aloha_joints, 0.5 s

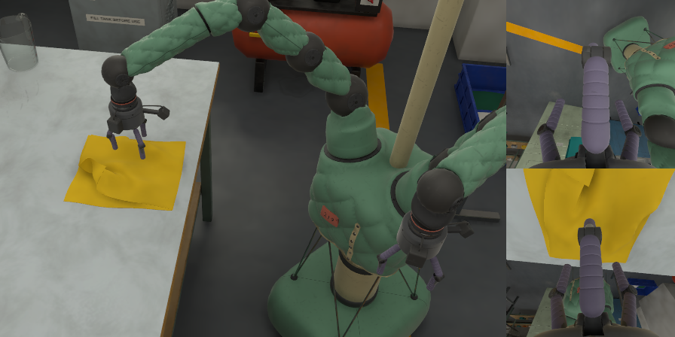R joints 20 33 -3 75 -18 71 -10, 564 -440 927, -2 5 -100, -8 -100 -5, 86. L joints 3 -2 -9 119 -21 72 4, 369 302 1045, 0 0 -100, 0 -100 0, 102. Torso joints 96. Camera 1048 569 2027, -46 -50 -73, -77 64 4
[0.048, -0.029, -0.162, 2.074, -0.369, 1.262, 0.066, 1.00, 0.351, 0.576, -0.060, 1.318, -0.308, 1.234, -0.175, 0.84, 0.096]

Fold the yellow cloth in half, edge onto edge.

[0.048, -0.029, -0.162, 2.074, -0.369, 1.261, 0.066, 1.00, 0.322, 0.436, 0.006, 1.510, -0.336, 1.117, 0.330, 0.88, 0.096]
